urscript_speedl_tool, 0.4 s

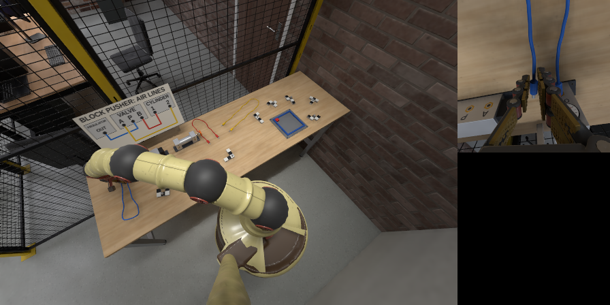R -616 963 331, -7 98 17, -93 0 -38, 13. Base. Camera 1034, 1 88 47, 100 -1 0

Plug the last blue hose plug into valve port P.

speedl(in_tool([0.044, -0.097, -0.031, -0.35, -0.08, -0.04]), a=5)
rq_move(243)
set_base([0.000, 0.000, 0.000])
